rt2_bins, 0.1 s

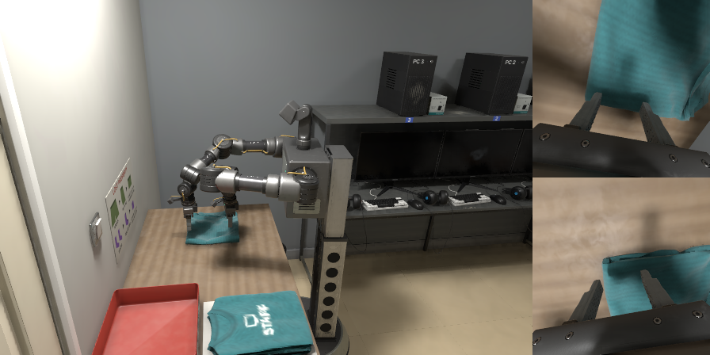R 604 -25 103, 4 -4 -100, 20 -98 4, 61. L 402 -63 104, 4 -17 -98, 20 -96 17, 61. Base. Camera 271 1535 1025, -3 -92 -39, -100 3 2

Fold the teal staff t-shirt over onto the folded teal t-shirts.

0 123 135 124 124 128 124 115 124 137 124 129 128 124 114 128 128 128
